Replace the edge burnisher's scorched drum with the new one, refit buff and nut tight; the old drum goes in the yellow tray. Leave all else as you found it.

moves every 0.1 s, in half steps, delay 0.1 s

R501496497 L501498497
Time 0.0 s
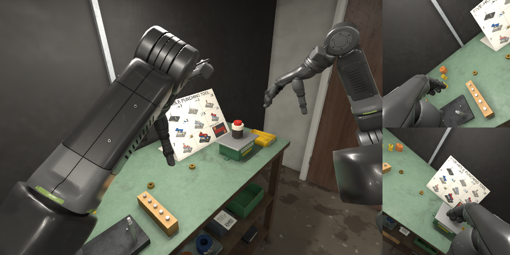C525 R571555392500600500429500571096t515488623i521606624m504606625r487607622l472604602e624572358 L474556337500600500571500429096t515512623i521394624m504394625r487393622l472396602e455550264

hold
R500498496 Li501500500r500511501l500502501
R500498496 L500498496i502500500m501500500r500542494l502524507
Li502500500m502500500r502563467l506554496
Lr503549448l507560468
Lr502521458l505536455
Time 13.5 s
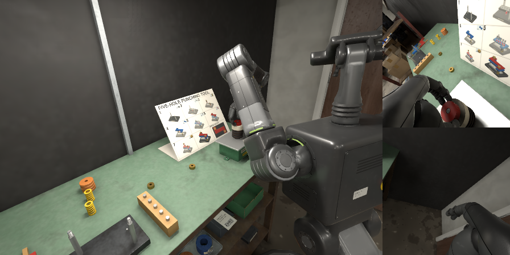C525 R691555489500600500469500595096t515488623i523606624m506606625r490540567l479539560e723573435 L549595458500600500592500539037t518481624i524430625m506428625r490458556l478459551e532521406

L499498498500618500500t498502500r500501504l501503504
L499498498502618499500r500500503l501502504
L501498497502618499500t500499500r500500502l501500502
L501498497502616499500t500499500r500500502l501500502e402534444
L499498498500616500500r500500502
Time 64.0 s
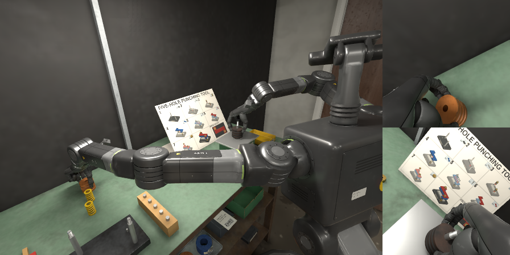C525 R549606459500600500423500564046t515516624i524576625m506577625r490540564l479540558e645557467 L379630403500600500585500448046t516482624i524422625m506422625r490460562l479461556e468577352

R502486499t503533491i498482496m500483495r500500497l500500498 L504486500t501474494i498515498m500515497r500500497l501499498
R502468499t502527494i499485497m500486497r500500497l500500498 L503470498t501481496i498511498m501511497r500500497l500500498
R502444499t501520496i499488498m500489498r500500497l501501498 L513440501500502500500t500486498i499508499m501509498l500500498
R502426499t501515498i499491499m500492499l500501498 L529410508500506500500t500490498i499506499m500507498r500499498l500500498
R503416498t501511499i499493499m500494499r500501497l500501498 L554396518501510502500t500492499i499505499m500506499l500499498
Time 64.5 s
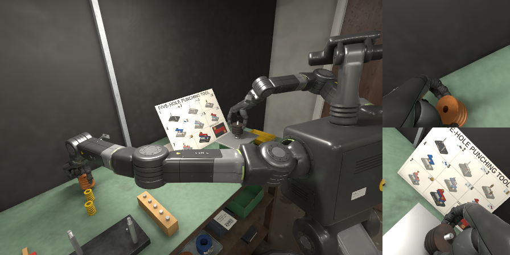C525 R549598459500600500423500564046t515515624i524576625m506576625r490540559l479540554e645555466 L381622403501600500585499447047t515484625i524423625m506422625r490460558l479460553e468575351

R503416498t501509499i499495499m500496499l500500498e495458482 L579402523500514500500t500490499
R518428510500504500500t501508499i499496499r500501499l500501498 L599416529500516500500t501485498i499507499m500508499r499499499l500499499
R545448533500510500500t501512499i499495500m500495499r499502499l500501499 L610430534500516500500t502477496i499510499m500511498
R571480554500514500500t501516498i499492499m500493498 L616442537499516498500t502476495m500511497r500498499
R585508566500518500500t501521496i499490498m500491497 L621448541499516498500t502478496
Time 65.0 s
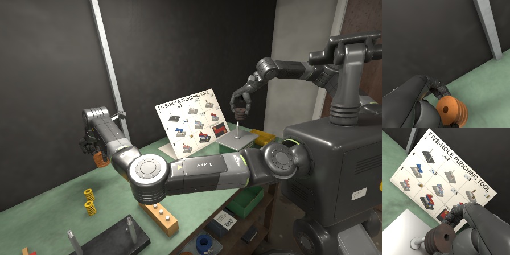C525 R553582461500600500425500566047t515514624i524576625m506576626r490541557l478541551e648547463 L399602409499600501578501438047t515485624i524423625m506423626r490459557l478459551e469576338

R588532567500522500500i499490498e575522509 L624454541499518498500t501480496m500510497
R584544565500524500500t501518497m500492498e573524506 L624462541499518498500t501482497i498509499m500509498
R579552561500524500500e565532506 L623466540501520497500t501484498i498508499
R577560557502524499500e564536504 L625470539501520497500m500508498
R572574553502524499500r500501499e557540504 L629472541499520498500t500485498i499508499
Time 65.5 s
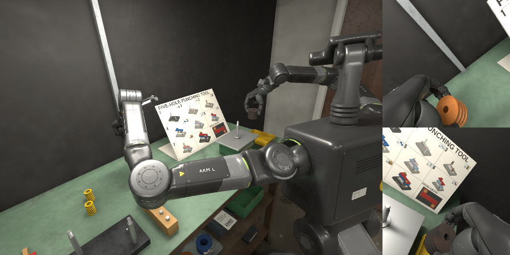C525 R576592480500600500441500581046t515515624i524576625m506576625r490542556l478542551e668553465 L433590420499600500567501426047t515485624i524423626m506423626r490457556l478458551e470578335

R564584547500522500500t500517497e546540501 L630476543499520498500i499507499
R548584538500520500500 L628476544499522498500e500470519
R532580524500516500500 L627482542499522498500e499466524
R516560511500510500500 L627480542501520497500e500458529
R508540502t501519497i499491499 L629484541501520497500e501456535
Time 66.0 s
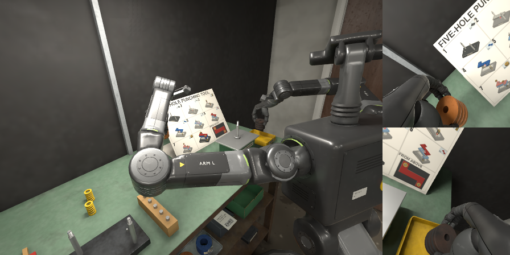C525 R588613489500600500456500590046t514514624i524576625m506576625r490543556l478542551e679563466 L465585431499600500553501415047t515485625i524423626m506423626r490457556l478458551e470572339

R504516500503502501500 L629484541501520497500
L629488541499520498500
Rt502518497 L629488541499518498500
L629488541500518500500e516438561
Rt502517498 L629492541502518499500e521436562
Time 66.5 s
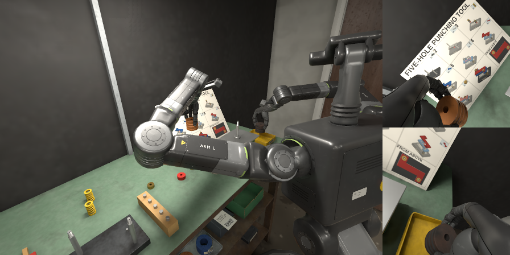C525 R589617490500600501457499590046t514514624i524576626m506576625r490543556l478542551e679566466 L497582442500600500538500407047t515485625i524423626m506423626r490457556l478458551e471559350

L626492540502518499500e527440571
L626494540499516498500e534440578
Rt501516498i499492499 L626496540499516498500e541442583
L626498540502514499500e549444583
Rm500493499 L616498537502512499500e551454579
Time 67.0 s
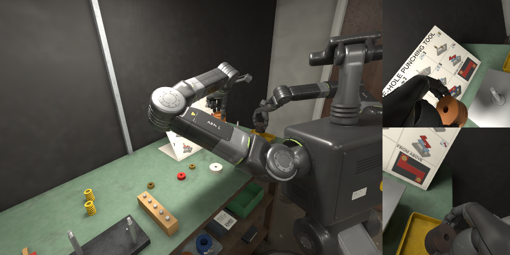C525 R589617490500600501457499590047t515514624i524576626m506576625r490543556l478542551e679566466 L529581452500600499523499403047t515485625i524423626m506423626r490457556l478458551e479543369

L598500530502510499500e549464568
L568500521502508499500
Rt500515498 L541498512
Rt500514498 L522498505500502500500
Ri499493499 L511498502
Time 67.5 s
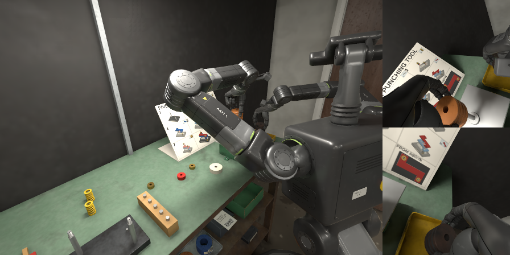C525 R589617490500600501457499590047t514514624i524576626m506576626r490543556l478542551e679566466 L549582458500600500517500401047t515485625i524423626m506423626r490457556l478458551e490535384

Rt501513499 L504498500
Rm501493498
hold
Rt501514498
Rm500494498
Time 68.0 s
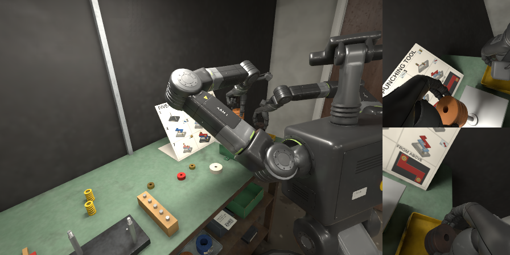C525 R589617490500600501457499590047t514514625i524576626m506576626r490543556l478542551e679566466 L550582459500600500517500401047t515485625i524423626m506423626r490457556l478458551e491534385

hold
R501498497 L499498498
R500498496t501515498i499492499m500493498 L498498497
Rt501516498
hold
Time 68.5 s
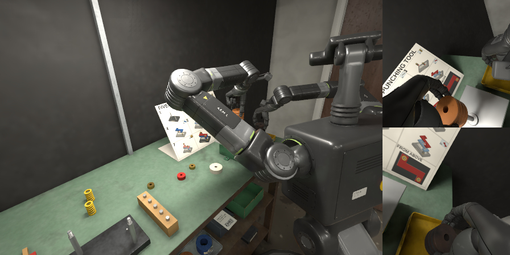C525 R589617489500600501457499590047t514514624i524576626m506576625r490543556l478542551e679566466 L549582459500600500517500401047t515485625i524423626m506423626r490457556l478458551e490534385

hold
R500514496 L501504497
R497534492 L501510497
R497544492 L501516497
R498542494 L501516497
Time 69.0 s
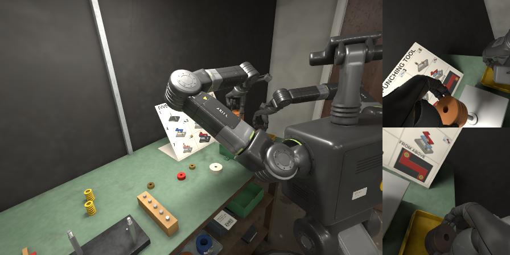C525 R588621489500600501457499590047t514514624i524576626m506576625r490543556l478542551e679568467 L549584458500600500517500401047t515485625i524423626m506423626r490457556l478458551e490535385

R501532497 L501518497
R501518497t502515498 L501520497
R501508497 L501530497
R501506497 L501540497e494510506
L501550497e494512509
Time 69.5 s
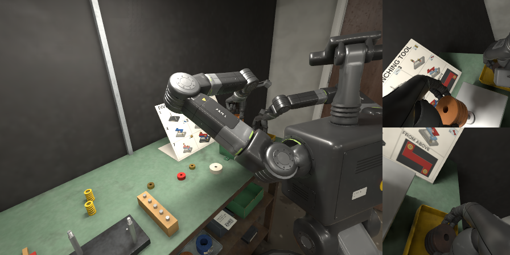C525 R588628488500600501457499590047t515514624i524576626m506576625r490543556l478542551e678572467 L549590458500600500517500401047t515485625i524423626m506423625r490457556l478458551e489537387

L500554496e494518513
L501552497t500484497i499509498e495518515
L500548496e494518513
L500532496t500484497m500509498e497512509
Rt501517498 L500518496t500482497i498510499m500510498e498506504
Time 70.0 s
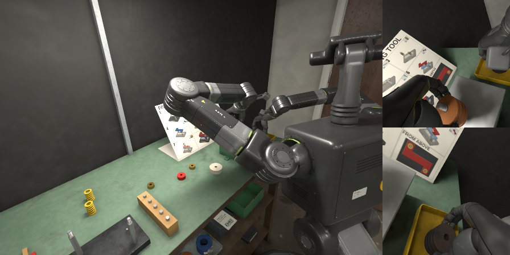C525 R588628488500600501457499590047t515514624i524576626m506576625r490543556l478542551e678572467 L549603458500600500517500401047t515484624i524422625m506422625r490457556l478458551e488541390

L501510497t500481496i498511498m500511497
L499508498t500480496i498512498
Rt500516498 Lm501512497
hold
Lm500511498
hold
L500498496
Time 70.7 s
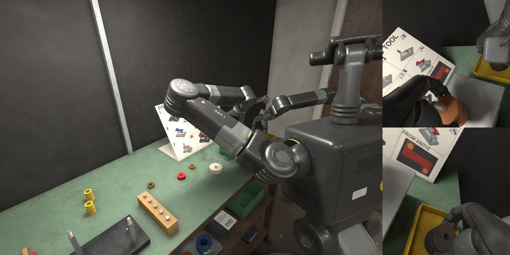C525 R588628488500600501457499590047t515514625i524576626m506576625r490543556l478542551e678572467 L549606459500600500517500401047t515484624i524423625m506422625r490457556l478458551e488542391

Rt500508499i500496499m500496499 Lt500490499i499506500m500506499
Rt501500500i500500501m500499500 Lt500501500i500501500m501500500
Rt500499500i500501500m500501500 Li500499500m501499500
Rt500499500i500502500m500502500 Lt500502500i500499500m500499500
Rt500498500m500502500 L499492498t500502500i500498500m500499500
Rt500498500i500503500m500503500 L499478498t500503500i500498500m500498500
Rt500493500i500509500m500508500r500498504l501498502 L501460497t500504500i499496500m500496500r500501502l500500502
Rt500489500i500514500m500513500r500499503l501498503 L501444497i499497500m500497500r500502506l500501503
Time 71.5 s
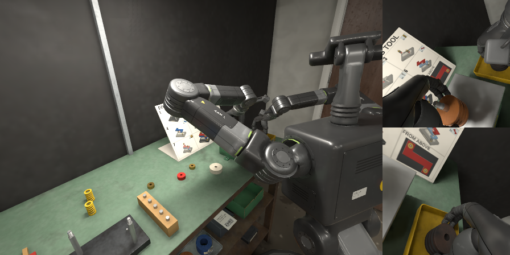C525 R588629488500600501457499590053t515511625i524579626m506579625r490543556l478542551e678572467 L549604458500600500517500401053t515487624i524419626m506419626r490457556l478458551e488542390

R502484499i500512499m500512500r500498507l500498506 L502436499r500501505l501502506
R502462499 L502432499r500501503e508474483
R499428498500498500500r500500504 L484440486500498500500r500500502l500500503
R496400493500494500500r500500502l501500502e501448490 L451454465500494500500r500500502l500500502
R490382488500490500500r500500502e495442489 L419476445500490500500l500500502
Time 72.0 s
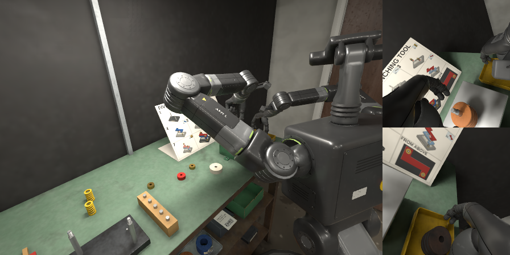C525 R588622488500600501456499590078t515500625i524593625m506593625r490541564l478539558e679569467 L548589458500600500517500401059t515490624i524416626m506417626r490459562l479460557e489537385

R481376481499488498500l501500502 L403498434500486500500r500500502
R470378472499488498500l500500501 L397514433500484500500
R462384463500488500500e465440489 L400520433500484500500r500500502l500501501e453562404
R451396450500486500500e452442488 L403526434500482500500r500501501e460570404
R439410439500484500500e439446490 L405530433500482500500e471578407
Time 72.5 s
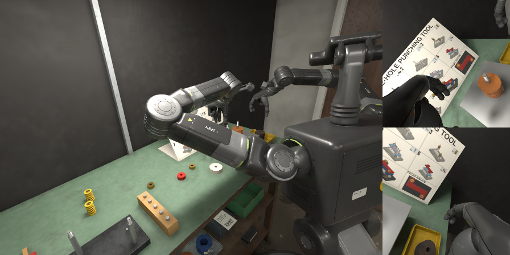C525 R582592483500600500448500585079t515500624i524594625m506593625r490541566l479539560e674554464 L524589443500600500529500404059t515490624i524416626m506417626r490459565l479461559e475549363

R426432426500482500500e424454489 L405538433498480501500
R418454420500484500500e420464490 L405542437498480501500
R414480415500484500500e414472489 L409546440498482501500
R412502411498484501500e413480487 L411552439498482501500
R413522413499482503500 L417562442499482503500
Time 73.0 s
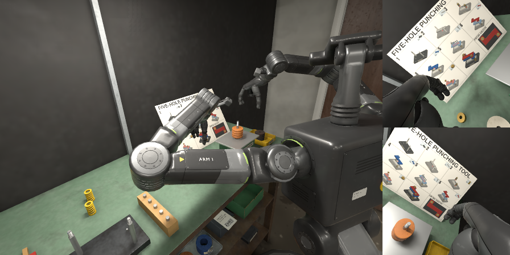C525 R563576465501600500436500577079t515500624i524594625m506593625r490541566l478539560e655543461 L499600427501600500544500410059t515490624i523416626m506417626r490460566l478461560e470572339

R416538418501484502500 L425572446499484503500
R421552422500484500500 L437576457498486501500
R425564424500484500500 L456574469500488500500
R431572430499484503500e421524484 L476560482501492502500
R433580433499484503500e422528482 L492540491
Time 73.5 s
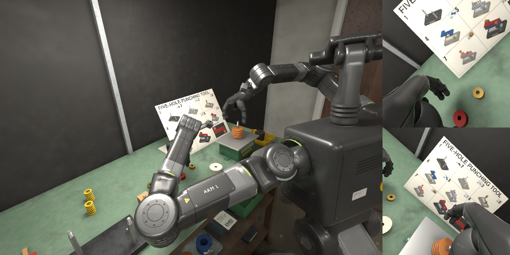C525 R541587444501600500425501567079t515500624i524594625m506593625r490541566l478539560e633544458 L480618414501600500556499417059t515490624i523416626m506417626r490460566l478461560e476594321

R437588438498486501500e423534480 L499520498
R440594441500486500500 L501506502500498500500
R447596446501486502500
R456590454501488502500e442564487
R469570467e455568493
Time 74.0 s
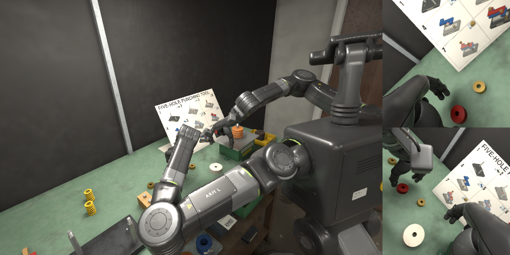C525 R524610428501600500417501556079t515500624i524594625m506593625r490541566l478539560e614554454 L479624413500600500558500419059t515490624i523416626m506417626r490460566l478461560e477596319

R483546480498496501500
R492524491
R497514495501498502500e489522498
R497508495e493522500
R499502498
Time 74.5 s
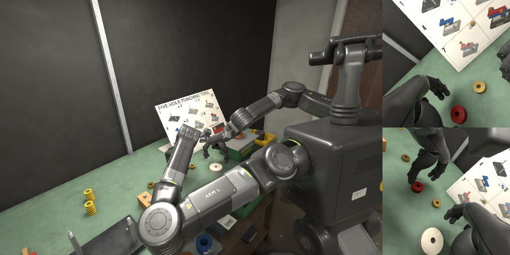C525 R518622423500600500415500553079t515500624i524594625m506593625r490541566l478539560e607565453 L479624413500600500558500419059t515490624i523416626m506417626r490460566l478461560e477596319

hold
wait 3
R503498501 L503496501
R506498501 L504496502
hold
L503498501
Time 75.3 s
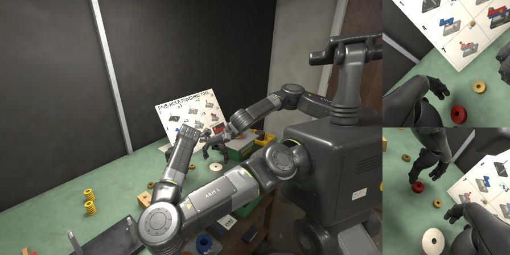C525 R518623423500600500415500553079t515500624i524594625m506593625r490541566l478539560e607566453 L479624414500600500558500419059t515490624i523416626m506417626r490460566l478461560e477596319

hold
hold
R499514498e493526500
R498532497e489550502
R498544497e489566502
R500544500e494562502
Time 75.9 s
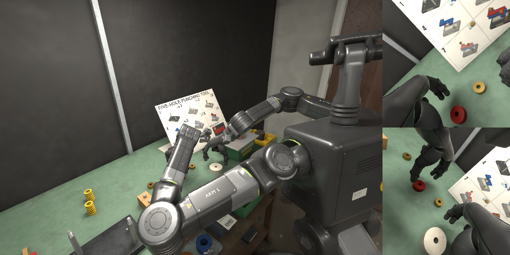C525 R518626423500600500415500553079t515500624i524594625m506593625r490541566l478539560e606571454 L479624414500600500558500419059t515490624i523416626m506417626r490460566l478461560e477596319

R500536500e498552501
R502526499e497538499
R502514499
hold
hold
